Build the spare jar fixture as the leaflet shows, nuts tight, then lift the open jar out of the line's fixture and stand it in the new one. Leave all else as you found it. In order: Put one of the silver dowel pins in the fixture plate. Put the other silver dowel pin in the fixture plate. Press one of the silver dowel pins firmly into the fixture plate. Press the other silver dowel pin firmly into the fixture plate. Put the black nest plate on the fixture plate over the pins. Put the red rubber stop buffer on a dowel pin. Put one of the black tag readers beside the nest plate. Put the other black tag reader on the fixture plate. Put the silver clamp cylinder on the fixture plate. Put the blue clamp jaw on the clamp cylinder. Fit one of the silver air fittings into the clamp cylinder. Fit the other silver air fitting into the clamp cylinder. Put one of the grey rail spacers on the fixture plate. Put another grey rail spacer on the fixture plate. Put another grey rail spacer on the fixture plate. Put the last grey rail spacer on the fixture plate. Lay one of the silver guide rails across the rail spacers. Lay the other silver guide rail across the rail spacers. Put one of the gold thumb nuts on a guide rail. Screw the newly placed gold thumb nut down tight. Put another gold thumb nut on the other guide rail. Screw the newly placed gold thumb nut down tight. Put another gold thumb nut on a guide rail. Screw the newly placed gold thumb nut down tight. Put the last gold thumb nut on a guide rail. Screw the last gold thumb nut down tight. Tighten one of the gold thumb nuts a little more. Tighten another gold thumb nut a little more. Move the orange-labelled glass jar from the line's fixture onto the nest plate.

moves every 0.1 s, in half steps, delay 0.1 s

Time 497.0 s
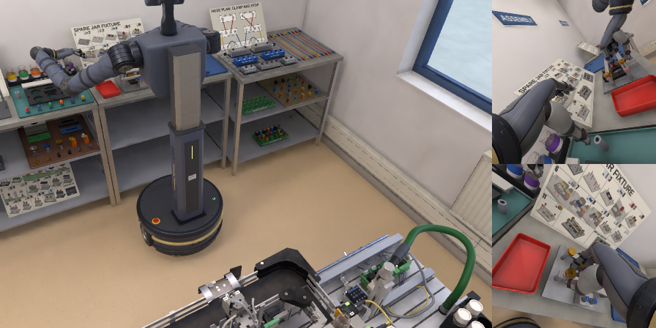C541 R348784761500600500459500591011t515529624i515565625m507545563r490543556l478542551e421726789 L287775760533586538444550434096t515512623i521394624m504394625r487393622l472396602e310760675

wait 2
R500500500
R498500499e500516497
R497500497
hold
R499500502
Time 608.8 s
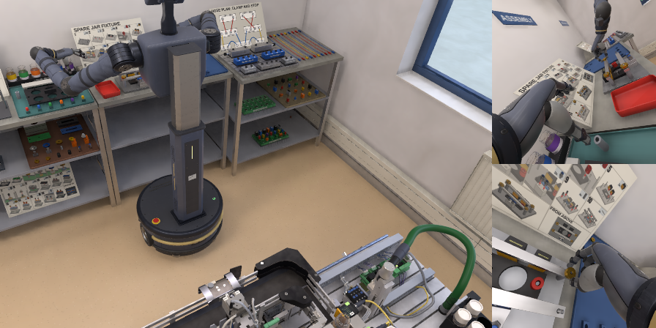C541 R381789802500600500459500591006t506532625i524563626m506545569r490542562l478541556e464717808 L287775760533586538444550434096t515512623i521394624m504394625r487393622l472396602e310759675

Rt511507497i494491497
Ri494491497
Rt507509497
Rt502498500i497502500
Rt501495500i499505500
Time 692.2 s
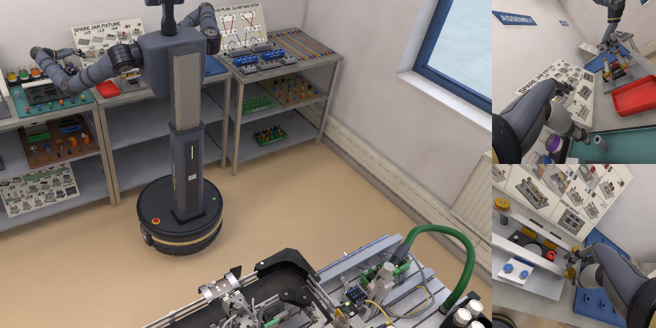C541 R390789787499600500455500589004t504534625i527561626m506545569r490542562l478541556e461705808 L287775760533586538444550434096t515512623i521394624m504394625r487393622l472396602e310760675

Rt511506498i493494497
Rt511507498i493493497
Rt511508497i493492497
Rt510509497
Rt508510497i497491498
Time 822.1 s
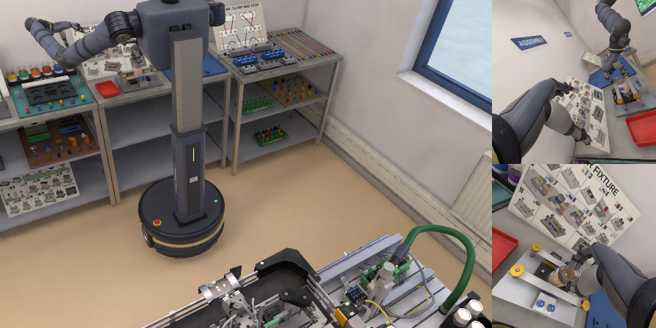C541 R365778782500600500448500585029t514524624i523569625m506568625r490543555l478542551e443694795 L292738759533586538443550435096t515512623i521394624m504394625r487393622l472396602e313723674

R500508500
R500508500
R498508499
hold
hold
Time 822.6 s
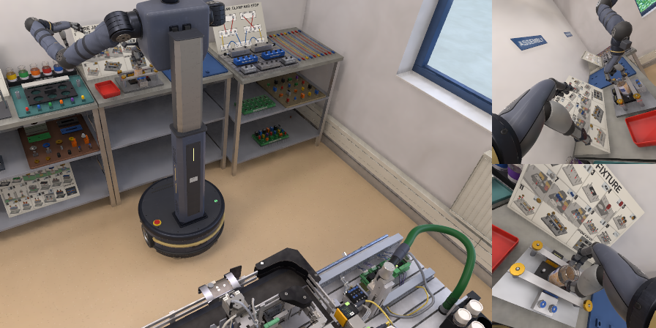C541 R364780782500600500448500585029t514524624i523569625m506568625r490543555l478542551e442696794 L292738759533586538443550435096t515512623i521394624m504394625r487393622l472396602e313723674

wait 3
R501502498
R501504498
R503506500
R503506500
R500506500
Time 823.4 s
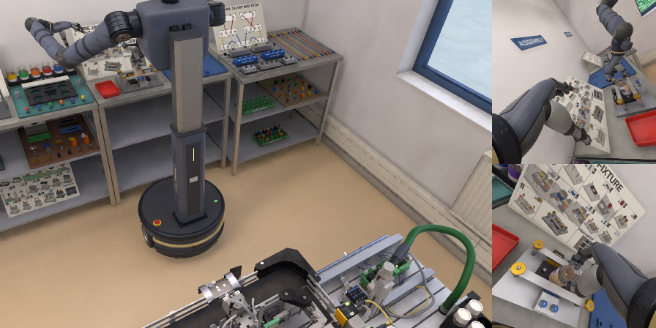C541 R365781781500600500448500585029t514524624i523569625m506568625r490543555l478542551e442697794 L292738759533586538443550435096t515512623i521394624m504394625r487393622l472396602e313723674

R500504500
R500504500
R500506500
R498506499
Rt503519495i499489497m500490496
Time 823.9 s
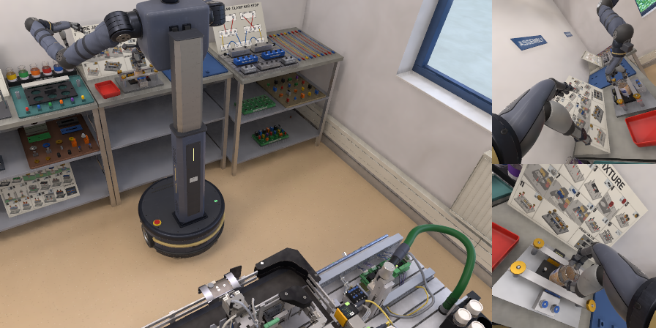C541 R364783781500600500448500585029t514524624i523569625m506568625r490543555l478542551e442698793 L292738759533586538443550435096t515512623i521394624m504394625r487393622l472396602e313723674

R501502498
R503504500
R503506500
R502506501
R500504500
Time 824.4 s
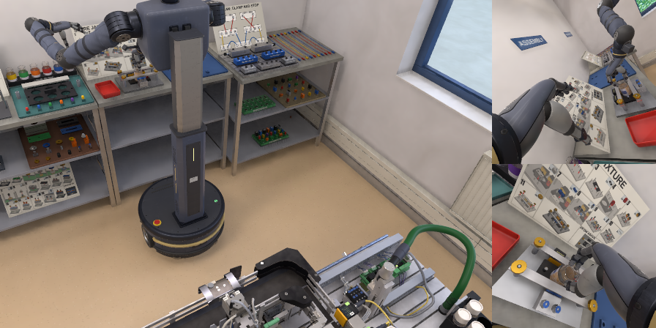C541 R365784781500600500448500585029t515524624i524569625m506568625r490543555l478542551e442698793 L292738759533586538443550435096t515512623i521394624m504394625r487393622l472396602e313723674

R500504500
R500500500
hold
hold
hold
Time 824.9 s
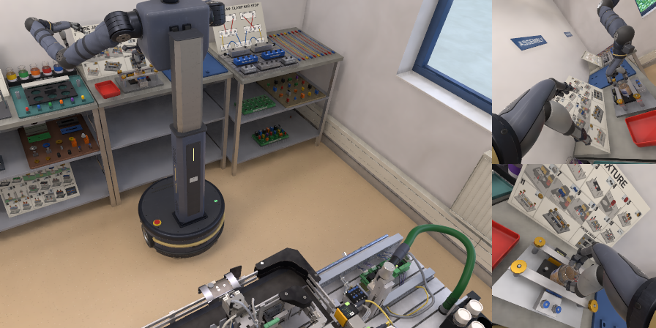C541 R364784781500600500448500585029t515524624i524569625m506568625r490543555l478542551e442698793 L292738759533586538443550435096t515512623i521394624m504394625r487393622l472396602e313723674

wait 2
Rt501516496i499492498m499493497
Rt500506499i500497499m500497499
R501500498t500499500i500501500m500501500
Rt500498500i500502500m501502500
Rt500497500i500503500m500503500
Rt500496500i500504500m500504500
Rt500489500i500511500m500512500r500499502l500499501
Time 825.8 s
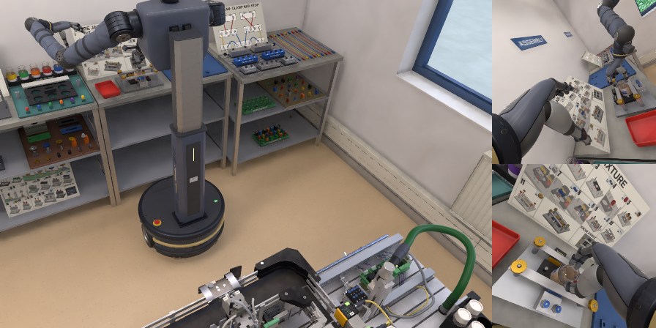C541 R365784781500600500448500585035t515521625i524572625m506571625r490543555l478542551e442698793 L292738759533586538443550435096t515512623i521394624m504394625r487393622l472396602e313723674

Rt500488500i500512501m500513501r500498506l501498505
Ri500509500r500498504l500498504
Rt500496500r500498507l501498506
hold
Rr500499505l501500504
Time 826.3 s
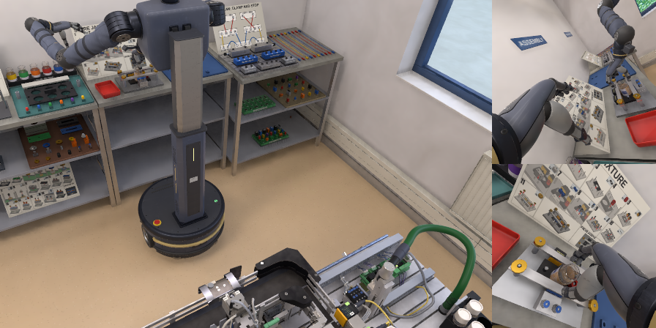C541 R365785781500600500448500585060t515509625i524584625m506584626r490540562l478539556e442698793 L292738759533586538443550435096t515512623i521394624m504394625r487393622l472396602e313723674

Rl500500502
hold
Rl500500501
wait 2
R500488500
R500474500
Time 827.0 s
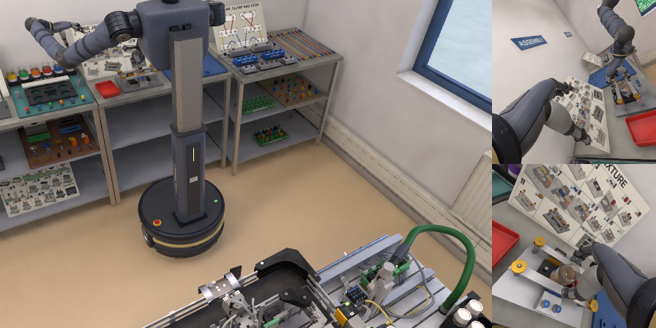C541 R365784781500600500448500585060t515509625i524584625m506584626r490540566l479539560e442698793 L292738759533586538443550435096t515512623i521394624m504394625r487393622l472396602e313723674

R500458500
R500444500
R501438498
R503438500t500496500i500504500m500505500
R506440499t500487500i500513500m500513500
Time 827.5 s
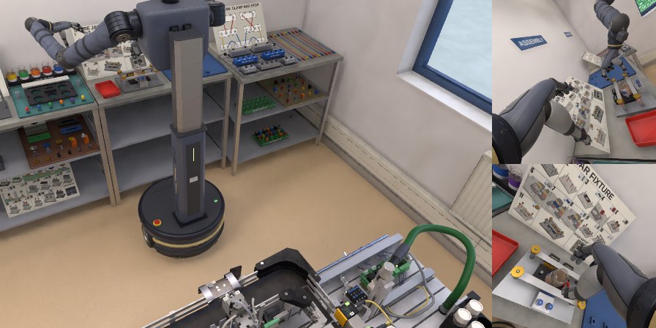C541 R365769781499600500448500585061t515509625i524585625m506585626r490540566l479539560e444689796 L292738759533586538443550435096t515512623i521394624m504394625r487393622l472396602e313723674

R511442499t500480499i500519500m500520500
R518446497t500483498i499516499m500517499
R526450493m500510499
R533454488i500503499
R538458487
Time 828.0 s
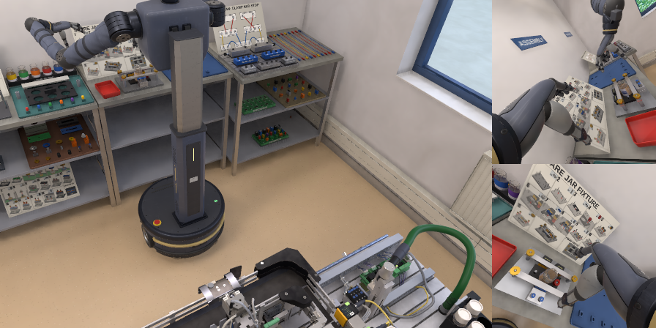C541 R371754780499600500448500585096t515489623i523602626m506606625r490540566l479539560e449680799 L292738759534586538443550435096t515512623i521394624m504394625r487393622l472396602e313723674

R541460487
R542460490
R540460489
R540460486
R541460484
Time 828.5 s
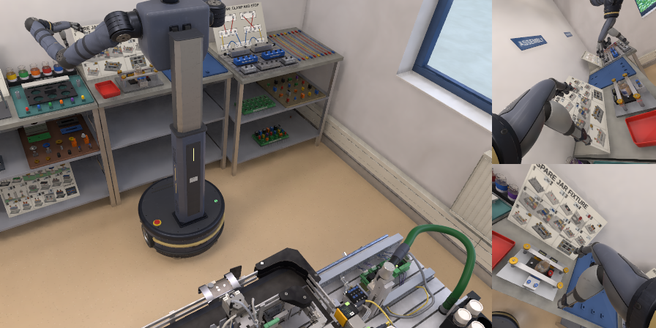C541 R382743776499600500448500585096t515488623i524606624m506606625r490540566l479539560e458672802 L292738759534586538443550435096t515512623i521394624m504394625r487393622l472396602e313723674

R540458486
R534462486
R528470487
R519478492
R511486496
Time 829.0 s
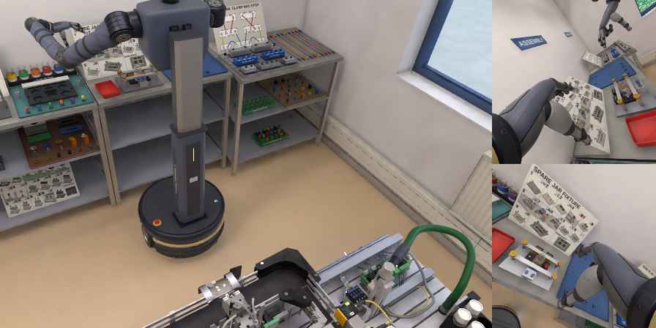C541 R391734773499600500448500585096t515488623i524606624m506606625r490540566l479539560e464667803 L292738759533586538443550435096t515512623i521394624m504394625r487393622l472396602e313723674

R507494498
hold
R500500500
hold
hold
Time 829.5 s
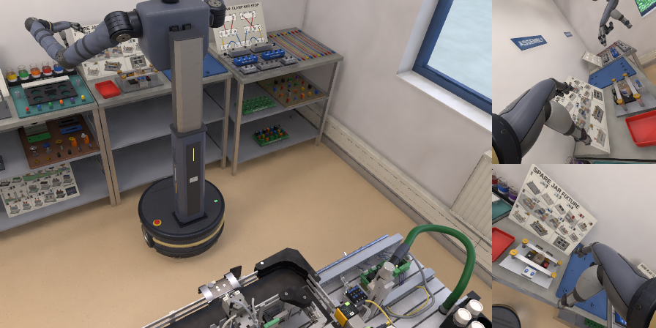C541 R391733772500600500448500585096t515488623i524606624m506606625r490540566l479539560e465666803 L292738759533586538443550435096t515512623i521394624m504394625r487393622l472396602e313723674

hold
hold
hold
hold
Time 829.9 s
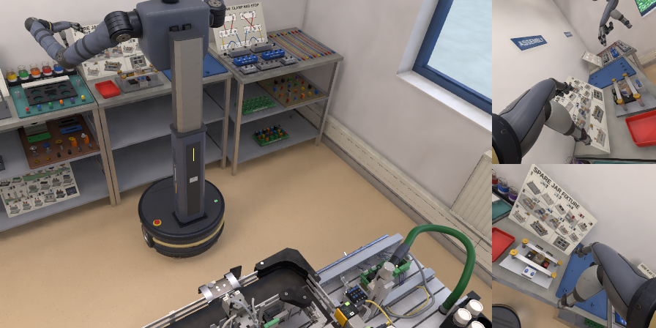C541 R391733772500600500448500585096t515488623i524606624m506606625r490540566l479539560e465666803 L292738759533586538443550435096t515512623i521394624m504394625r487393622l472396602e313723674

hold
hold
hold
hold
hold
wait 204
done
